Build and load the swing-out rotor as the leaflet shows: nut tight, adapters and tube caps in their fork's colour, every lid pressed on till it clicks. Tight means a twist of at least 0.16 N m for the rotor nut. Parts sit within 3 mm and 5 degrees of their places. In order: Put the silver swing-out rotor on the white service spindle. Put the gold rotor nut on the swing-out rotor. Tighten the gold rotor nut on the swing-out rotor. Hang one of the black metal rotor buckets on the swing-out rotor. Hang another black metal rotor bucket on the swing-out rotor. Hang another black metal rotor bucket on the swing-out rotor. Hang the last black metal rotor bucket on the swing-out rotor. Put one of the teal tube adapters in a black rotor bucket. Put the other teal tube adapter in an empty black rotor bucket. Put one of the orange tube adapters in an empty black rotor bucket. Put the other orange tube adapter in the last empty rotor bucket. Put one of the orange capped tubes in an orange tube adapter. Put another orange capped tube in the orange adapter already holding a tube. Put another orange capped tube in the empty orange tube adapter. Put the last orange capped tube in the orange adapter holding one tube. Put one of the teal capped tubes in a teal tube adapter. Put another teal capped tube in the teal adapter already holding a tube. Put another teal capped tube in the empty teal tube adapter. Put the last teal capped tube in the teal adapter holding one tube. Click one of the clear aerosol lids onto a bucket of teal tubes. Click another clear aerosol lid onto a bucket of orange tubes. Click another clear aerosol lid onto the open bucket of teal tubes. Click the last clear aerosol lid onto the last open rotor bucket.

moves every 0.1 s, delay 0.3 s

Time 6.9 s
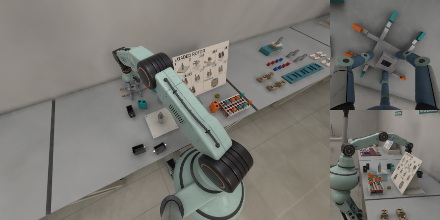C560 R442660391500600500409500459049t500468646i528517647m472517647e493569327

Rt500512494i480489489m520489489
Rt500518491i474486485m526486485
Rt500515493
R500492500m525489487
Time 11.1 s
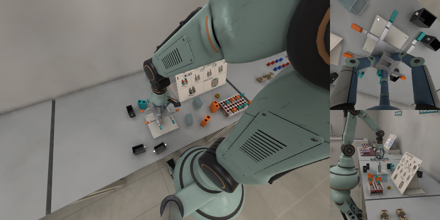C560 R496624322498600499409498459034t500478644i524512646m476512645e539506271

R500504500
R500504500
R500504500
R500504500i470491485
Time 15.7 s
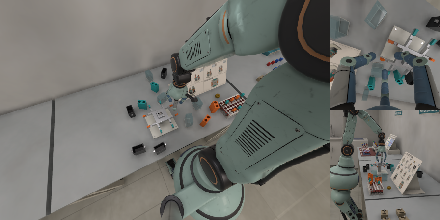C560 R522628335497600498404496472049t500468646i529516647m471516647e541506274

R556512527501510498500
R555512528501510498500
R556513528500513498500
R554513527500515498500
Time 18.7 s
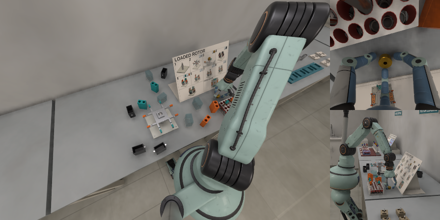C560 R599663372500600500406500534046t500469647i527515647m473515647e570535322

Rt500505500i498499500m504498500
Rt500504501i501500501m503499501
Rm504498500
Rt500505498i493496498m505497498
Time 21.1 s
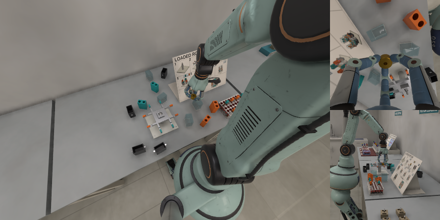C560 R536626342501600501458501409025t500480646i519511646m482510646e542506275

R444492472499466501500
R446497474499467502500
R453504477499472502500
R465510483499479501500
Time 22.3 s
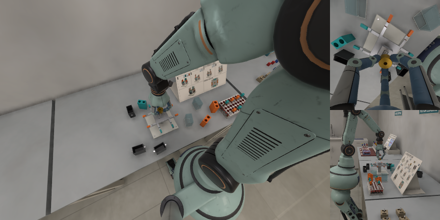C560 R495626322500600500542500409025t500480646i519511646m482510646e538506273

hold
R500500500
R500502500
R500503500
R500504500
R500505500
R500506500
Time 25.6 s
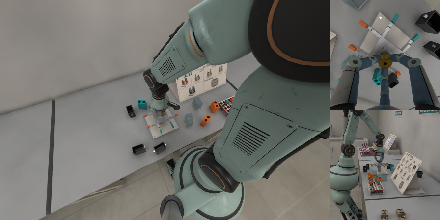C560 R495633322500600499405500468025t500480646i519510646m482509646e534507276

R500500500500553499500t499516492i482489490
R500500500500552499500
R499500500500553500500
R499500500500553500500
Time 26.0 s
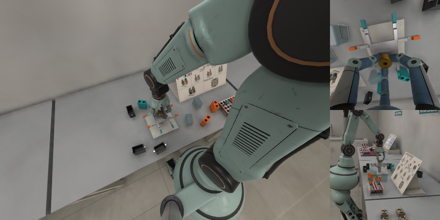C560 R495633322500600500410500544025t500480646i519510646m482509646e534507276

R500500500500553500500
R500500500500553500500
R499500500500553500500
R499500500500552500500
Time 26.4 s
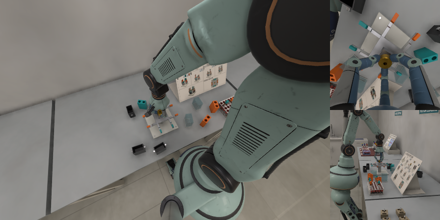C560 R495633322500600500470500595025t500479646i519510646m482509646e534507277

R500500500500552500500
R500500501500552500500
R499500501500552499500
R499500501500553499500
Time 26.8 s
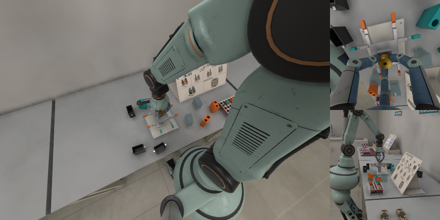C560 R495633322500600499539501592025t500479646i519510646m482509646e534507277

R500500501500553500500
R500500501500552500500
R500500501500552499500
R500500501500553499500
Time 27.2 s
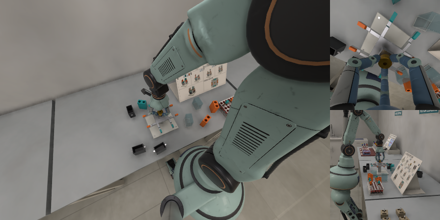C560 R495633322500600499596500526025t500479646i518510646m482509646e534507277

R500500501500550500500
R500500501500530500500
hold
hold
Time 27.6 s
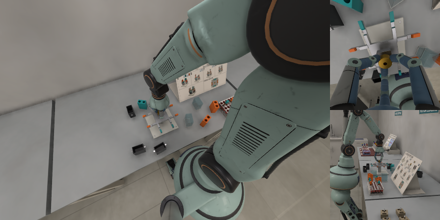C560 R495633322500600499587500452025t500480646i518510646m482509646e534507277

R500500500500500500500
hold
hold
R500500501500495500500t499512495i487492494m514491493
R500500501500487500500t500504498i495497498m505497498
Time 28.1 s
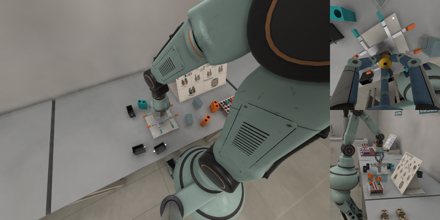C560 R495633322500600499582500443025t500480646i519510646m482509646e534507277

R500500500500471500500t500499500i501500500m499501500
R500500500500455500500t500497500i503501500m498502500
R500501500500447500500t500496500i504501500m497502500
R500501500500446501500
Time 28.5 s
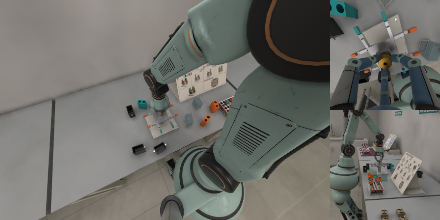C560 R495633322500600499593500463028t500478646i519512646m480510646e534507277

R501500500500447501500t500498500m499501500
R501500500500446500500t500498500m499502500
R500500500500446500500i501501500m499502500
R500500500500447501500
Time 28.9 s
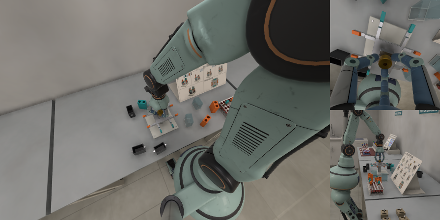C560 R495633322500600500591500542035t500475646i523513646m478511646e534507277

R500500500500448501500m499501500
R500500500500447500500t500499500
R500500500500447500500
R500500500500446500500
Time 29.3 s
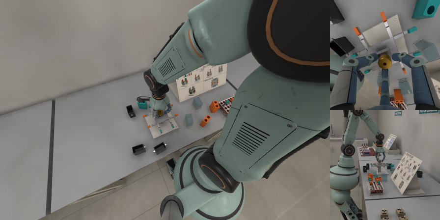C560 R495633322500600500532500595038t500473646i523514646m477513646e534507277

R500500500500446500500
R500500500500447500500
R500500500500447500500
R500500500500446500500
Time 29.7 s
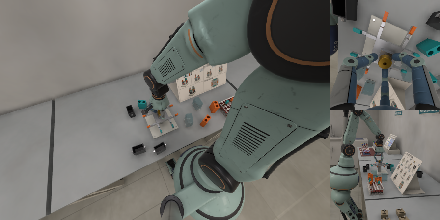C560 R495633322500600500453500588039t500472646i523514646m476514646e534507277

R500500500500447500500
R500500500500447500500
R500500500499447500500
R500500500499448500500
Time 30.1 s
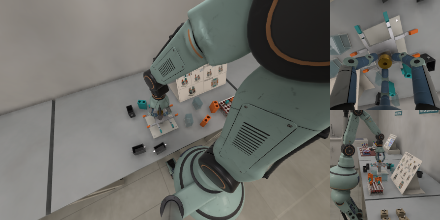C560 R495633322500600500403500526039t500472646i523514646m476514646e534507277

R500500500500448501500
R500500500500446501500
R500500500500446500500
R500500500500446500500
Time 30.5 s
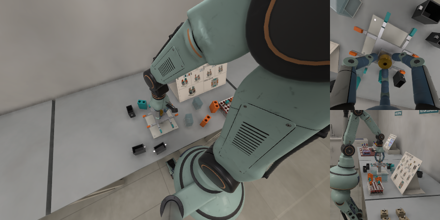C560 R495633322500600499414500448039t500472646i523514646m476514646e534507277

R500500500500447501500
R500500500500446501500
R500500500500446500500
R500500500501450500500
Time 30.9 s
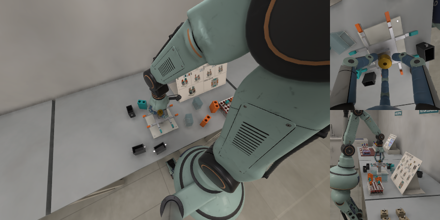C560 R495633322500600499479499402039t500472646i523514646m476514646e534507277

R500500500500469501500
hold
R500500500500499500500
hold
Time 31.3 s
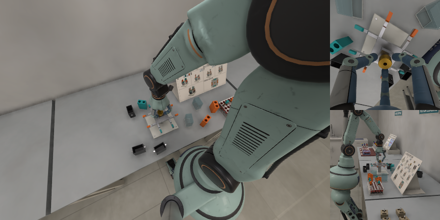C560 R495633322500600500545500410039t500472646i523514646m476514646e534507277

hold
R500500500500508500500t500505500i496498500m504498500
R500500500500518500500t500509500
R500500500500532500500t500504500i496498500m504498500
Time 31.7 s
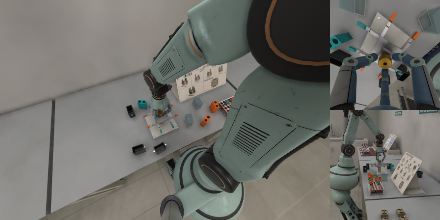C560 R495633322500600500546500411039t500472646i523514646m476514646e534507277

R500500500500546499500t500502500i496498500m504498500
R500500500500552499500t500499500i496498500m504498500
R500500500500553500500t500503499i497498499m503498499
R500500500500553500500t500510496i489494494m510493494
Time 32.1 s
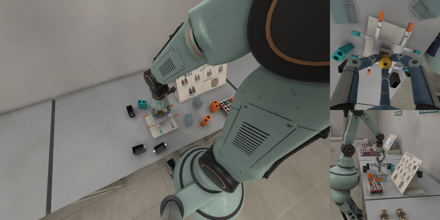C560 R495633322500600500500500400029t500477647i520512647m480512647e534507277

R500500500500554499500t500516493i482491490m517489490
R500500500500553499500t500517492i480490489m518488489
R500500500500554500500
R500500500500554500500
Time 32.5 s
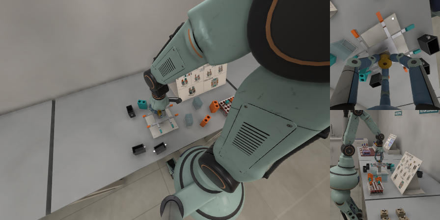C560 R495633322500600500428500430026t500479646i519510646m482511646e534507277

R500499500500552500500t500515493
R500499500500553500500m518488490
R500500500500553500500
R500500500500553500500
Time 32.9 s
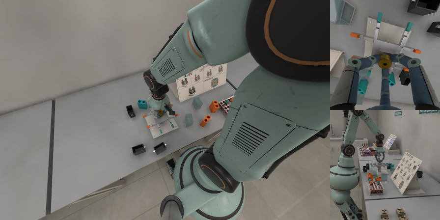C560 R495633322500600500400500504026t500479646i518510646m482511646e534507277

R500499500500553500500
R500499500500553499500
R500500500500553499500
R500500500500554500500
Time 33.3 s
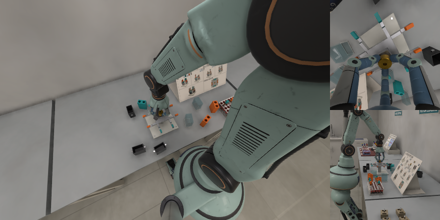C560 R495633322500600500434500575026t500479646i518510646m482511646e534507277

R500499500500553500500
R500499500500554500500
R500500500500552500500
R500500500500554500500
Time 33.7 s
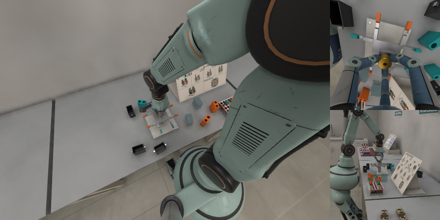C560 R495633322500600500509500600026t500479646i518510646m482511646e534507277

R500499500500554500500
R500499500500553500500
R500500500500553499500
R500500500500554499500
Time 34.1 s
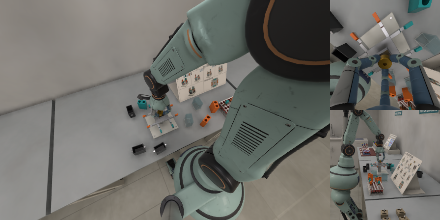C560 R495633322500600500578500562026t500479646i518510646m482511646e534507277

R500499500500552500500i482490490m518487489
R500499500500552500500
R500500500500549499500
R500500500500532499500
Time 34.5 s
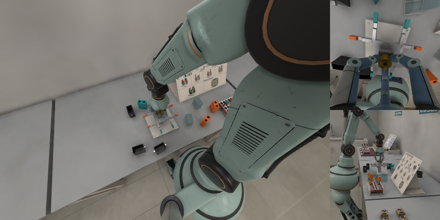C560 R495633322500600499599500487026t500479646i518511646m482511646e534507277

hold
hold
hold
R500499500500495500500t500508497i491494496m509494496
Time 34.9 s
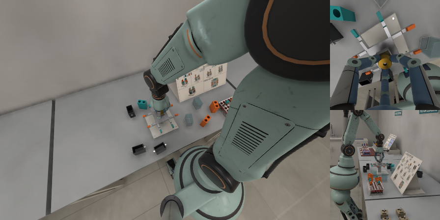C560 R495634322500600499582499443026t500479646i518511646m482510646e534507277

R500499500500487500500t500499500i499500500m501500500
R500500500500471501500t500498500i502501500m498501500
R500500500500455501500t500496500i504502500m497502500
R500500500500448500500
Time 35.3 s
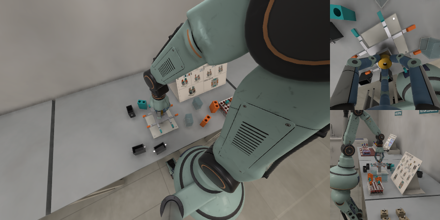C560 R495633322500600500587500451027t500478646i518511646m481510646e534507277

R500500500500446500500
R500500500500447500500t500499500i502500500m499501500
R500500500500446501500t500499500i502500500m499501500
R500500500500447501500t500498500m499501500
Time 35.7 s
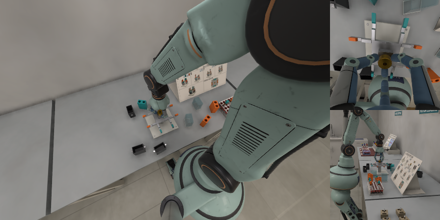C560 R495633322500600500598500522034t500475646i521513646m478512646e534507277

R500500500500446500500m499501500
R500500500500447500500
R500500500500447500500i501501500
R500500500500446500500
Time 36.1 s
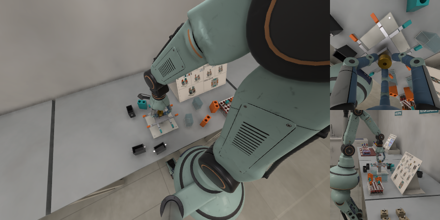C560 R495633322500600500551500586037t500473646i523513646m477513646e534507277

R500500500500447500500
R500500500499447500500
R500500500499446500500
R500500500500446501500
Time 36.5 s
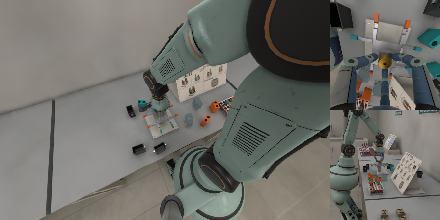C560 R495633322500600500472500596039t500473646i524514646m477513646e534507277

R500500500500447501500
R500500500500446500500
R500500500500446500500
R500500500500447500500
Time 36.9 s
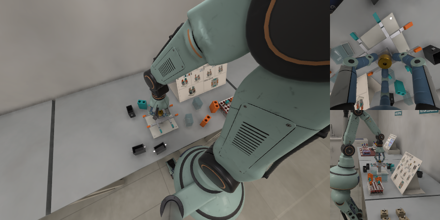C560 R495633322500600500411500545039t500473646i524514646m477513646e534507277

R500500500500447500500
R500500500500446500500
R500500500500446501500
R500500500500446501500
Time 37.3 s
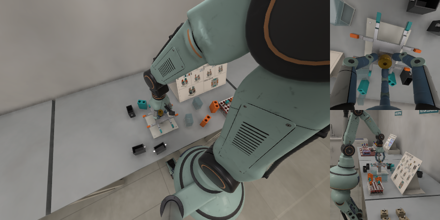C560 R495633322500600500406500467039t500473646i524514646m477513646e534507277

R500500500500446500500
R500500500500447500500
R500500500500447500500
R500500500500447501500
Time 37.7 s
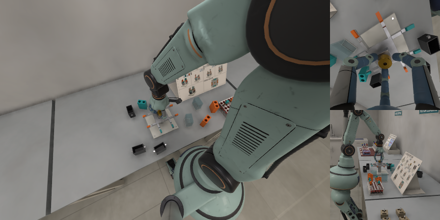C560 R495633322500600500452500413039t500473646i524514646m477513646e534507277

R500500500500450501500
R500500500500469500500
R500500500500490500500
hold
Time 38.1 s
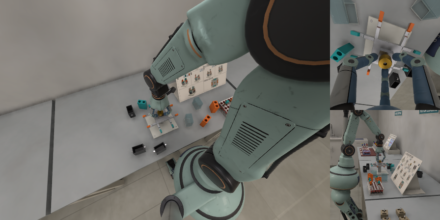C560 R495633322500600499538500408039t500473646i524514646m477513646e534507277

hold
R500500500500508500500t500504500i496497500m504498500
R500500500500518500500i492495500
R500500500500533500500t500504500i496498500m504498500
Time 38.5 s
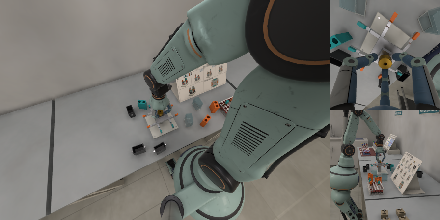C560 R495633322500600499546500411039t500473646i524514646m477513646e534507277

R500500500500546499500t500504500i496498500m504498500
R500500500500551499500t500504500i501501500m504498500
R500500500500552500500t500499500i499500500m501499500
R500500500500552500500t500505498i491496496m507494496
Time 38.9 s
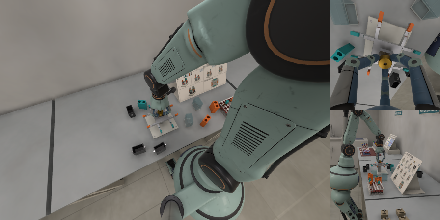C560 R495633322500600499500499400029t500477646i520511647m480512647e534507277

R500501500500553499500t500512495i482491492m514490492
R500500500500554499500t500516492i479488488m520487488
R500500500500554500500t500515493i480490489
R500500500500553500500
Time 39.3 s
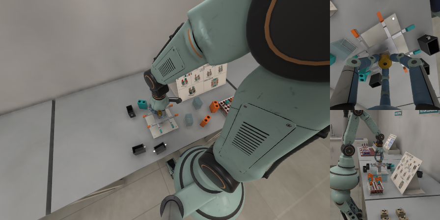C560 R495633322500600500429500430026t500479646i519510646m482511646e534507277

R500500500500553500500m518487489
R500500500500553500500
R500500500500553500500
R500500500500554499500
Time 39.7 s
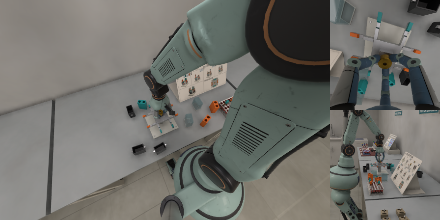C560 R495634322500600500400500504025t500479646i518509646m483511646e534507277

R500500500500554499500
R500500500500553500500
R500500500500553500500
R500500500500553500500
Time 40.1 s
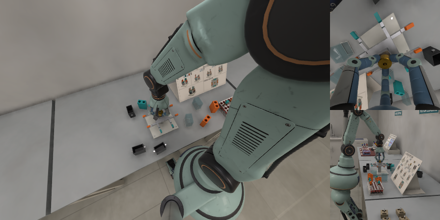C560 R495634322501600500434500575025t500479646i518509646m483511646e534507277

R500500500500553500500
R500500500500554500500
R500500500500553500500
R500500500500554500500m517486489
